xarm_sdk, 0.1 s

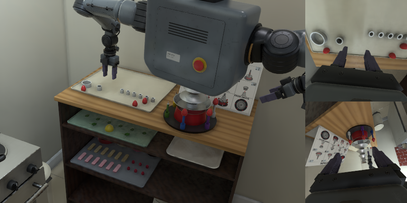R 376 -182 269, 7 76 -64, -100 9 0, 94. L 294 660 119, 0 0 -100, 10 -100 0, 52. Base. Camera -896 -429 861, 73 48 -49, 58 -81 7
right.set_servo_cartesian([376.3, -181.9, 269.4, -179.6, 50.0, -94.7])
right.set_gripper_position(850)
left.set_servo_cartesian([294.3, 659.7, 118.5, 179.9, 0.2, 5.6])
left.set_gripper_position(468)
base.move(0.0, 0.0, 0.0)

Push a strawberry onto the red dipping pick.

right.set_servo_cartesian([376.3, -181.8, 269.4, -179.6, 50.0, -94.7])
left.set_servo_cartesian([272.0, 696.4, 112.5, 179.9, 0.2, 7.1])
base.move(0.1, 0.0, 0.0)
